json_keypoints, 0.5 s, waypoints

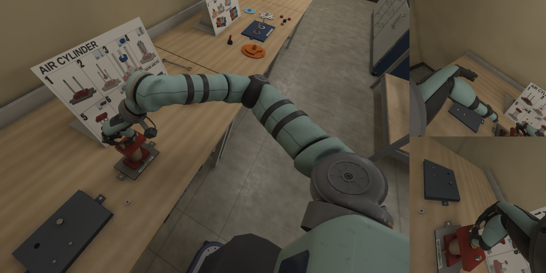R 566 -130 140, -1 1 -100, 76 65 0, 3, tips 15 27 90, 15 49 91, 5 38 53. L 481 153 353, 52 -74 -43, -70 -66 28, 81, tips 13 10 103, 18 -89 104, 3 -89 105. Base. Camera 255 17 596, 24 -54 -81, -85 -52 10
{"right": {"points": [567.4, -130.2, 259.9, 557.6, -137.1, 139.9, 575.4, -122.0, 139.8], "thumb": [14.7, 27.1, 90.0], "index": [15.3, 48.5, 91.3], "middle": [5.2, 37.6, 53.2]}, "left": {"points": [418.3, 241.5, 404.5, 445.8, 120.0, 367.0, 516.3, 186.2, 339.3], "thumb": [12.7, 10.3, 103.3], "index": [17.8, -89.0, 104.3], "middle": [3.4, -89.5, 105.3]}, "base": [0.0, 0.0, 0.000]}

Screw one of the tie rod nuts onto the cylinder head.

{"right": {"points": [572.0, -131.1, 255.4, 564.3, -137.0, 135.3, 579.4, -123.9, 135.4], "thumb": [14.9, 33.9, 86.7], "index": [16.3, 42.6, 88.0], "middle": [5.2, 37.2, 53.4]}, "left": {"points": [418.3, 241.8, 404.6, 445.8, 120.3, 366.9, 516.3, 186.5, 339.3]}, "base": [0.1, -0.1, 0.000]}
